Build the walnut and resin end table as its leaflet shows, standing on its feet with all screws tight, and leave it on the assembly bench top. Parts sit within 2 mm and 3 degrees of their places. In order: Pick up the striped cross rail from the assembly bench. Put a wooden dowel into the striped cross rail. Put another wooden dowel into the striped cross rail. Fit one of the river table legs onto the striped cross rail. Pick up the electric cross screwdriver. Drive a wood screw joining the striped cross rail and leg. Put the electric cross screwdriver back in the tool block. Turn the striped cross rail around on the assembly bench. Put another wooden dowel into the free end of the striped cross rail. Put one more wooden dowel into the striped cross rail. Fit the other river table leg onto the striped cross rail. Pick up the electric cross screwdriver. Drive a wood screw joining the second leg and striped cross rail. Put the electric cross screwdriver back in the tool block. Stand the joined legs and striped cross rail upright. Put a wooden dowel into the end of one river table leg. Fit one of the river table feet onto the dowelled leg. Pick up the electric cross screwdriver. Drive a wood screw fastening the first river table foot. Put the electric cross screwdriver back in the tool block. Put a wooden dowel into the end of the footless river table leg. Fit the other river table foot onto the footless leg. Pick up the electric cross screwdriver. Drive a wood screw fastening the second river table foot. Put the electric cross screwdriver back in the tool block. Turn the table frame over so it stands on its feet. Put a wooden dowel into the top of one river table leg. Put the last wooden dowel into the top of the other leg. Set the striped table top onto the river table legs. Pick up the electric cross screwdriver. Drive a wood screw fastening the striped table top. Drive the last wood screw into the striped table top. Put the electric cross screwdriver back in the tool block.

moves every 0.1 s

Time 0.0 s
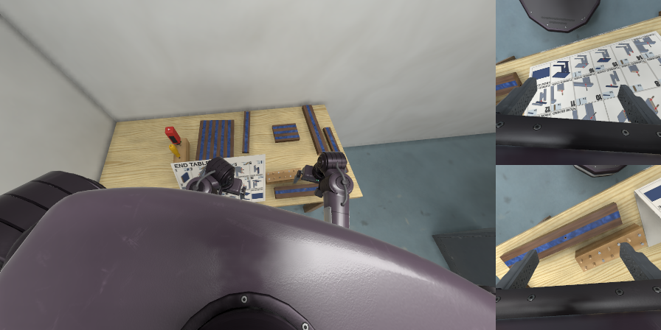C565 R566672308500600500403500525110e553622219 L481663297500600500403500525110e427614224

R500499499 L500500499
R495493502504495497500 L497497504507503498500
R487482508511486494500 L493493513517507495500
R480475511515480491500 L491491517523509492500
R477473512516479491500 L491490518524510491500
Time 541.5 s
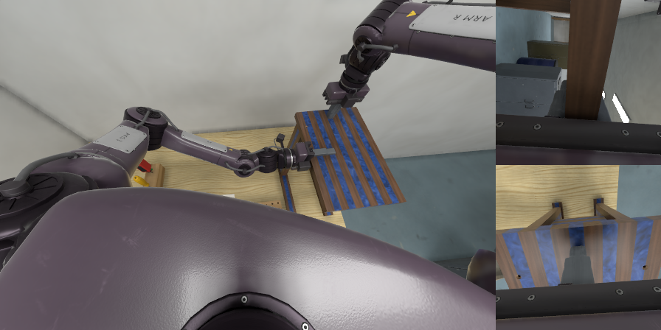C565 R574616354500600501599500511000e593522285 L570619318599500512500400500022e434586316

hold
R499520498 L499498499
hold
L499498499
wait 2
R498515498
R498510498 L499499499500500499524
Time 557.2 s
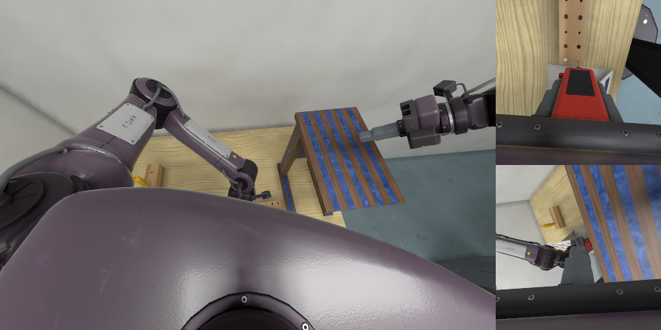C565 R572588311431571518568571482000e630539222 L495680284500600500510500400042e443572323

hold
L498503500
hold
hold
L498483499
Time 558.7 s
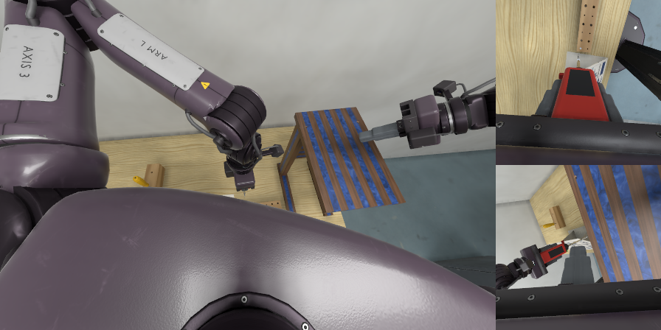C565 R572588311431571518568571482000e630539222 L497621296500600500518500402042e434524323

L505449539500493500500e483461480
L507450540501493500500e490463479
L507453540501493500500e497464479
L507454541501493500500e502468480
L506455542500493500500e508471481
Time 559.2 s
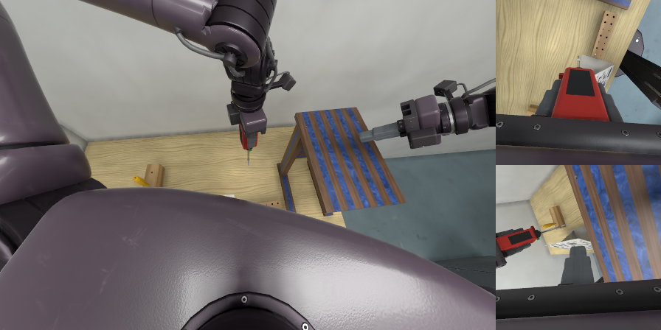C565 R572588311431571518568571482000e630539221 L501594319500600500531500405042e429504311

L505456544500493500500e514475483
R498499499 L506457547501493499500e520480487
L506459548501493500500e529480487
L507461548501493500500e537482488
L507464546501493500500e540489492
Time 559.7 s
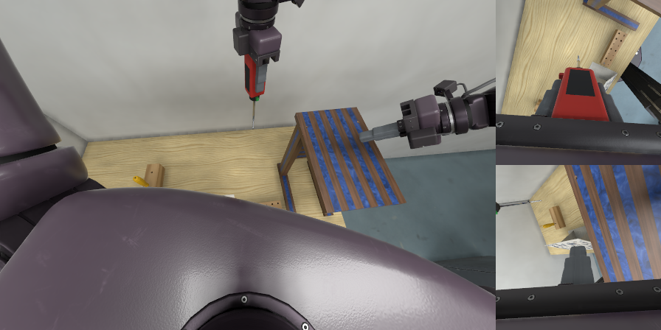C565 R572588311431571518568571482000e630539221 L505572345500600500543500410042e441492303

L506470542501494500500e543497496
L504476533501495500500
L502483524501496500500
L500490512
hold
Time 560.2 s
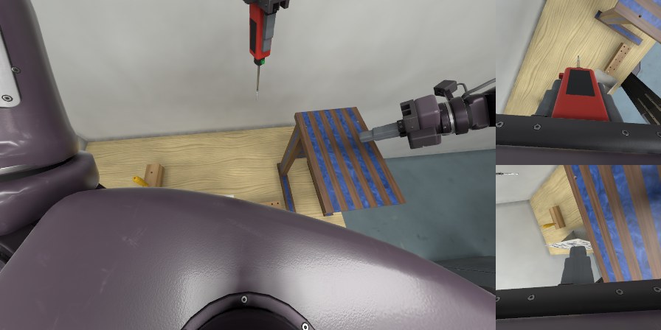C565 R572588311431571517568571482000e629539221 L508560361499600500550500414042e457491300

hold
hold
hold
hold
hold
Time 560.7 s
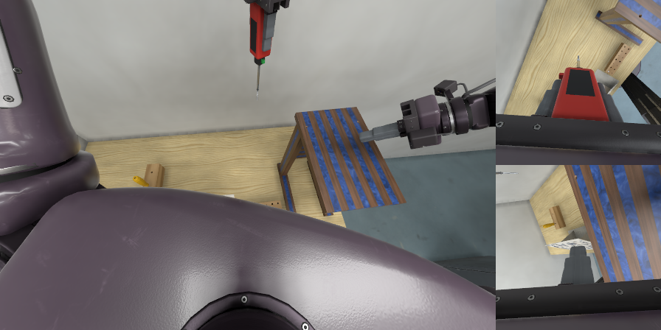C565 R572588311431571518568571482000e630539221 L508560362499600500550501414042e458491301

hold
L498499498
hold
hold
L498499498
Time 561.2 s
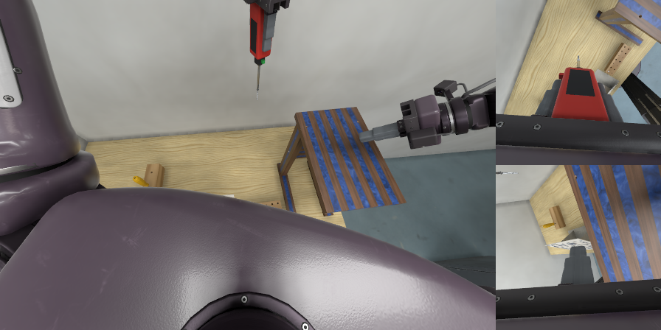C565 R572588311431571518568571482000e630539221 L508560361499600500550501414042e457491301

B501498496
B504494485
B508487469
B512481455
B515475443
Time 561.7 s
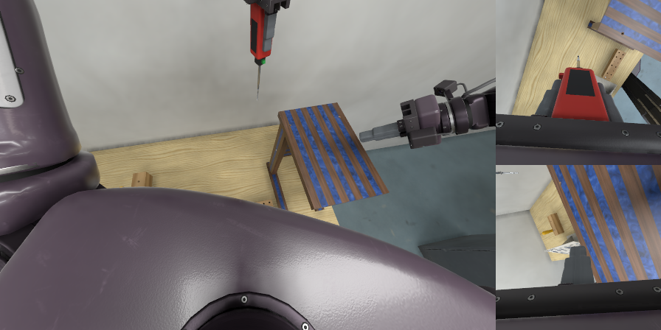C565 R572588311432571517569570482000e630539224 L509561362500600500550500414042e457491300

B517472435
B517470432
B517471433
B515473437
B513477446
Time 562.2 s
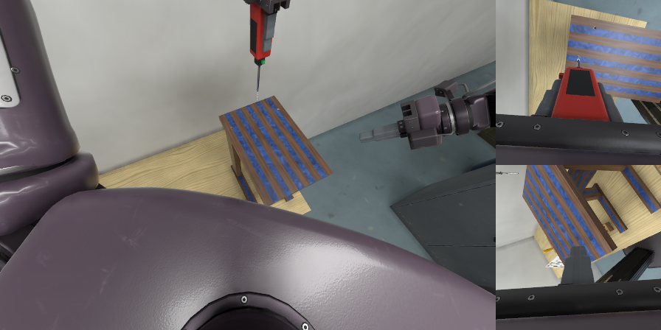C565 R571588310431570518568571482000e627539222 L507560361499600500550501414042e453491299

B511482457
B507488472
B503495488
L495500499500500499500
hold
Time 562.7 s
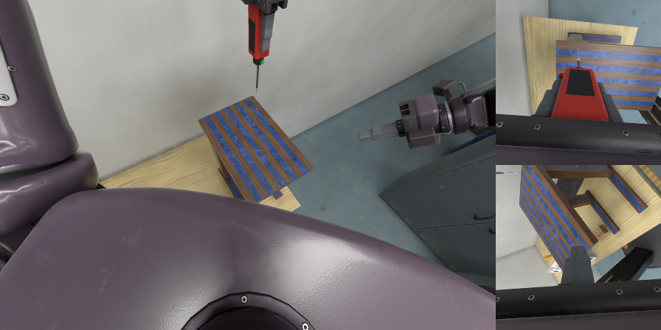C565 R571588311431571518568571482000e629539221 L507561361500600500550501414042e455491301

hold
hold
hold
hold
hold
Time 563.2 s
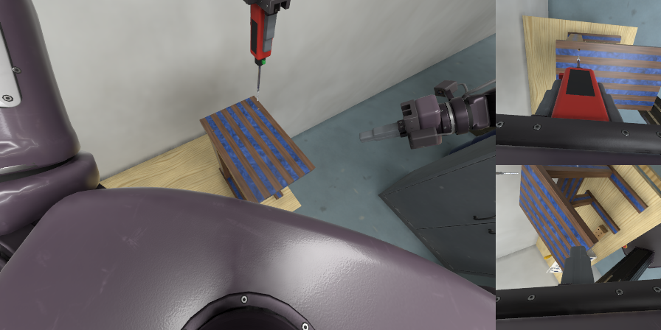C565 R572588311431570518568571482000e629539221 L508561361500600500550501414042e457491301

hold
L495498499
hold
L498497498
hold
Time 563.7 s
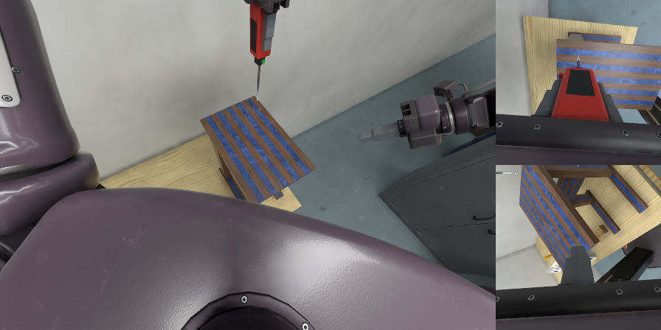C565 R572588311431571518568571482000e630539221 L508560361500600500550500414042e457491301

L500503498e503500499
L499511498e500502502
L498512499e499504505
L497508499
R498499499 L497503498
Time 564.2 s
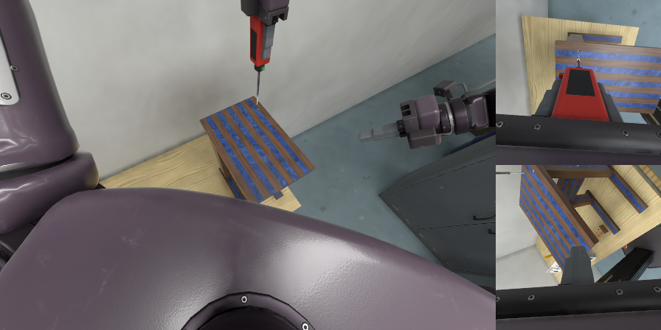C565 R572588311431571518568571482000e630539221 L508565361500600500550500414042e456491302

L498500498
hold
hold
hold
hold
hold
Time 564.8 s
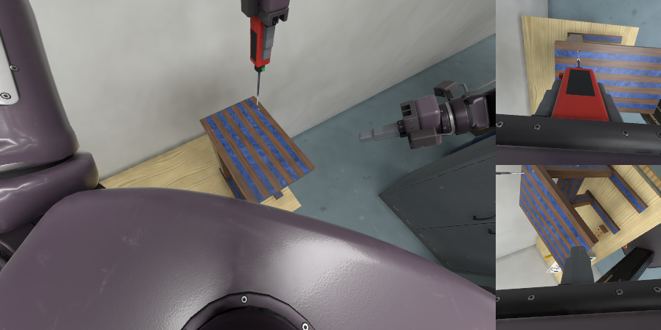C565 R572588311431571518568571482000e629539221 L508565361500600500550501414042e455492302

hold
hold
L497498498
hold
hold
hold
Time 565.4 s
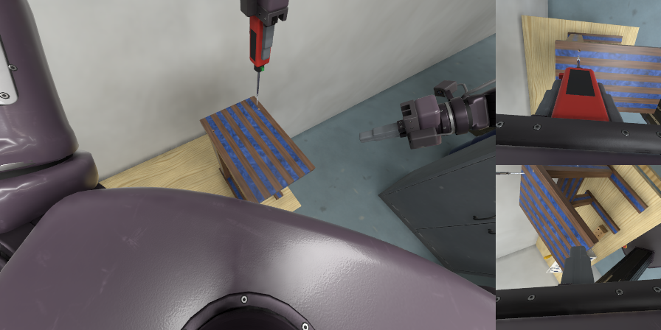C565 R572588311431571518568571482000e630539221 L508565361500600500550500414042e455492302

L502503499
L506507501
L504508501
L500506499
L498505498
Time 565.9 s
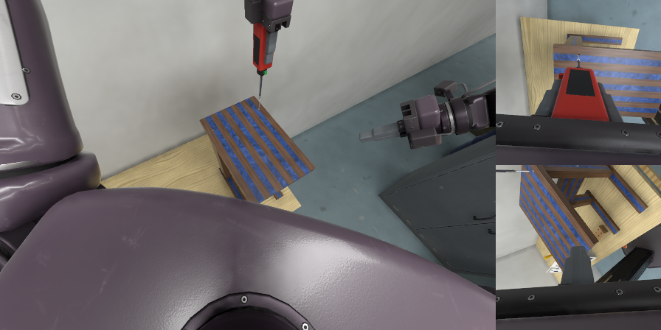C565 R572588311431571518568571482000e629539221 L510569362500600500550500414042e456493303

L497504498
L497504498
L498505499
L499504499
L499503499
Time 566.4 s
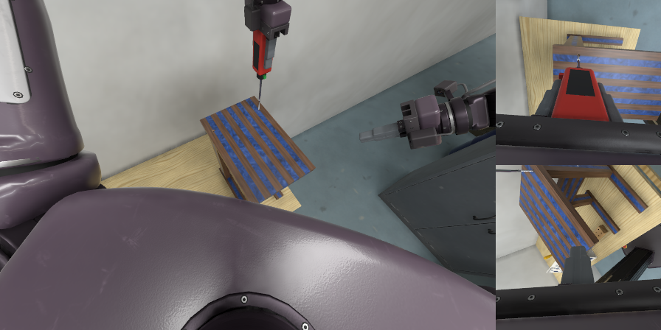C565 R572588311431571518568571482000e630539221 L510572362500600500550500414042e456495305

hold
hold
hold
L498500498
L498503498
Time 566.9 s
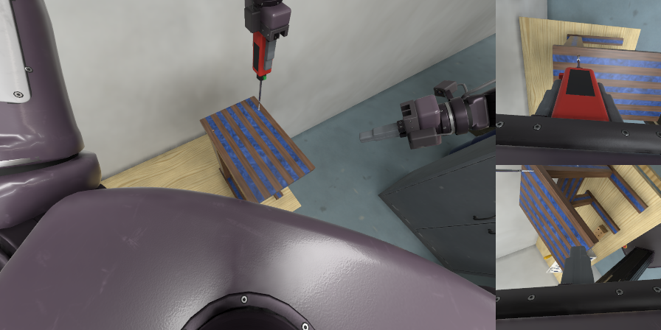C565 R572588311431571518568571482000e630539221 L510573362500600500550501414042e455495305

L498505498
L498505499
L498505499
L498505498
L498506498
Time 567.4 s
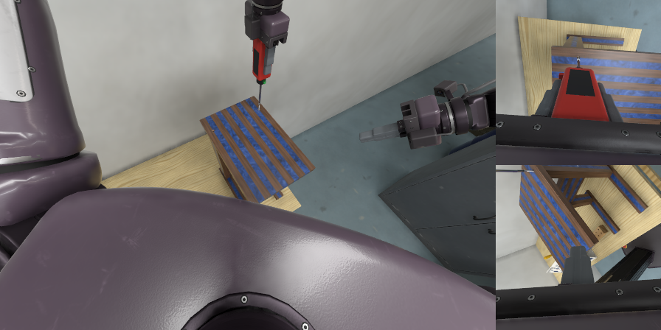C565 R572588311431571518568571482000e630539221 L510577362500600500550500414042e454496306

L498506498
L498505498
L498505499
L498507499
L498510499
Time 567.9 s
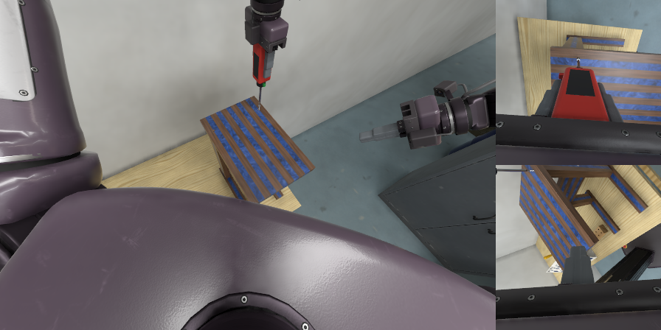C565 R572588311431571518568571483000e630539222 L510579363500600501551501414042e454497308

L498513499
L497515500
L497517500
L497518499
hold
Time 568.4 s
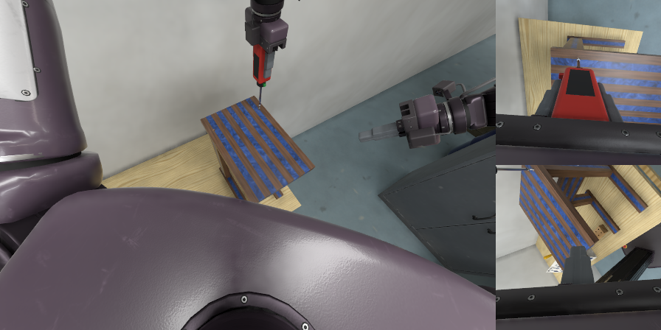C565 R572588312431571518568571483000e630539223 L510579364500600502551501414042e454498310

L498518499
L498518500
hold
hold
L498518499
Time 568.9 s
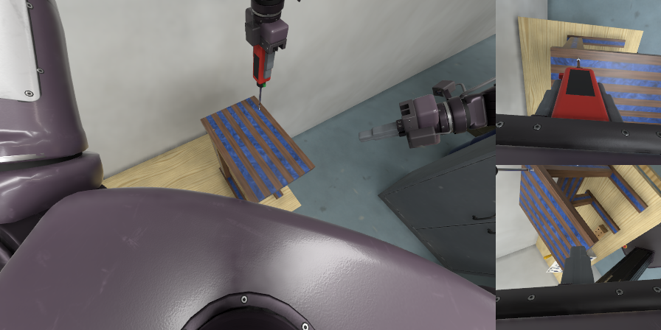C565 R572588312431571518568571483000e630539224 L510579364500600501551501414042e455498310

hold
hold
L498518499
hold
hold
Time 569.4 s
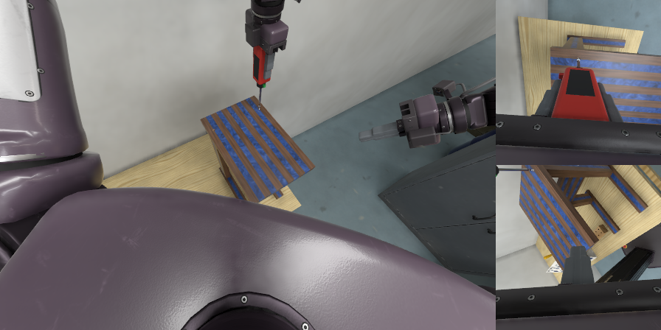C565 R572588312431571518568571483000e630539224 L510580364500600502552501414042e455498310

L498518499
hold
hold
L498518499
hold
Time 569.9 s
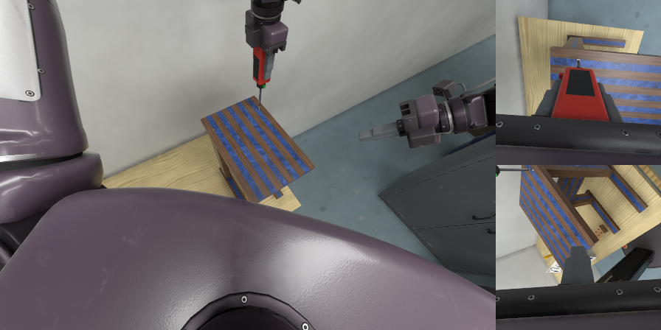C565 R572588312431571518568571483000e630539224 L510580364500600502552501414042e455499310

hold
L498518499
hold
hold
L498518499
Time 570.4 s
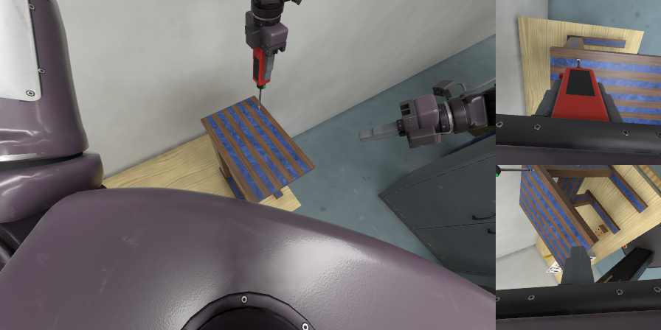C565 R572588312431571518568571483000e630539224 L510581364500600502552501414042e455499310

hold
hold
L498518499
hold
hold
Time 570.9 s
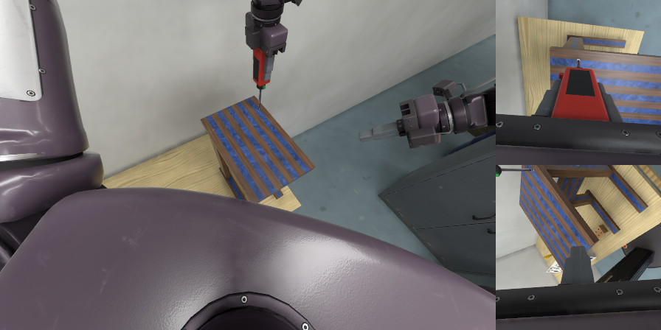C565 R572588312431571518568571483000e630539224 L510581364500600502552501414042e454499311

L498518499
hold
hold
L498518499
hold
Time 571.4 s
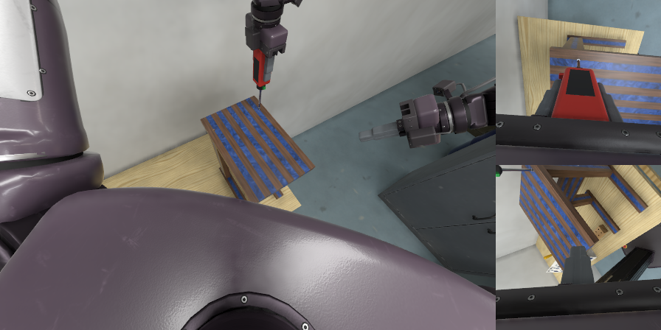C565 R572588312431571518568571483000e630539224 L510582364500600502552501414042e454499311

hold
hold
hold
hold
hold
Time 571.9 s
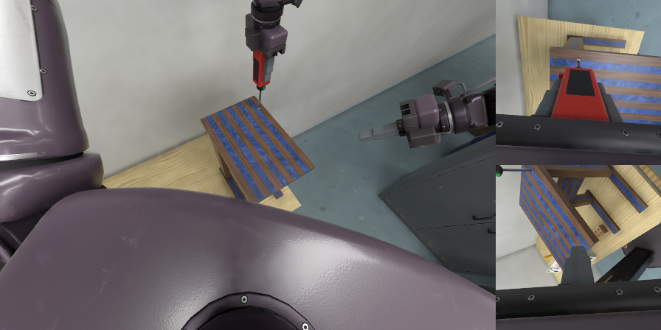C565 R572588312431571518568571483000e630539223 L510582364500600501552501415042e454499311

L498516499
L498516499
L498517499
L498517499
L498518499
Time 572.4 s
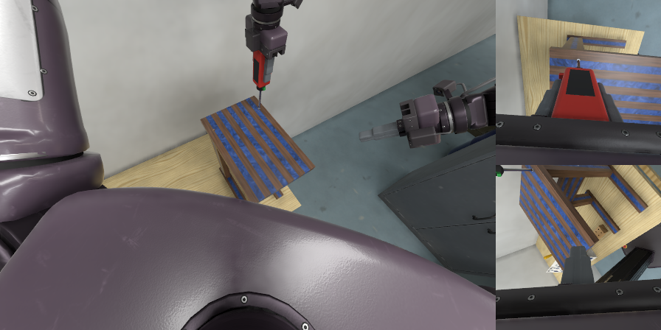C565 R572588312431571518568571483000e630539223 L510583364500600501552501415042e454499311

hold
hold
L498518499
L498518499
hold
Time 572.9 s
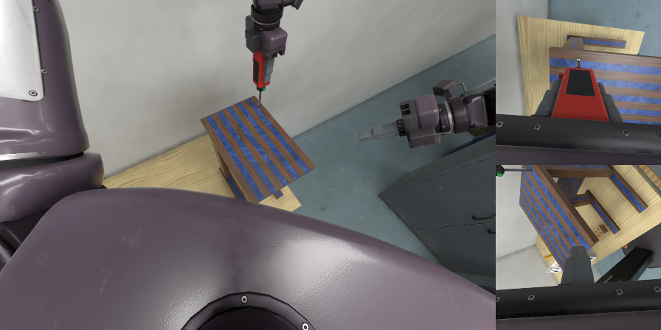C565 R572588312431571518568571483000e630539224 L510583364500600501552501415042e454500311

L498518499
hold
L498518499
L498518499
L498518499
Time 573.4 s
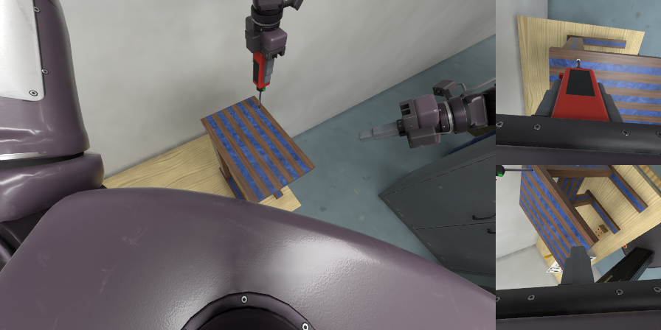C565 R572588312431571518568571483000e630539224 L510583364500600501552501415042e454500311

L498518499
L498518499
L498518499
L498518499
L498518499
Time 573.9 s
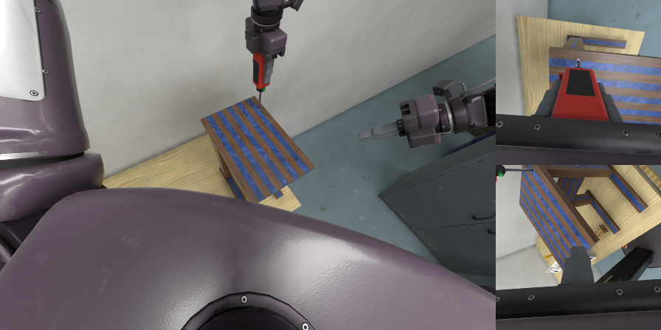C565 R572588312431571518568571483000e630539224 L510584364500600501553501415042e454500312

L498518499
L498518499
L498518499
L498518499
L498518499
